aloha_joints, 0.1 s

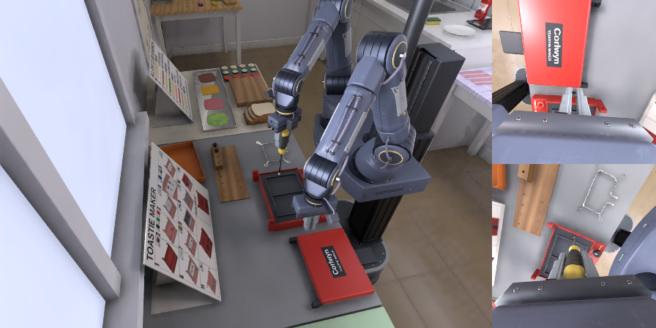R joints -56 38 -18 94 -6 63 106, 381 60 1021, 1 -1 -100, -88 -47 0, 29. L joints -34 31 -70 112 17 47 49, 378 357 942, 0 0 -100, 100 0 0, 8. Torso joints 524. Base. Camera 662 840 1691, -14 -71 -69, -98 20 -1
[-0.598, 0.547, -1.230, 1.954, 0.290, 0.815, 0.857, 0.07, -0.982, 0.659, -0.306, 1.637, -0.102, 1.103, 1.850, 0.27, 0.524, 0.000, 0.000, 0.000]

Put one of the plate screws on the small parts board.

[-0.598, 0.547, -1.230, 1.954, 0.290, 0.815, 0.857, 0.05, -0.982, 0.661, -0.306, 1.644, -0.102, 1.095, 1.851, 0.00, 0.524, 0.000, 0.000, 0.000]
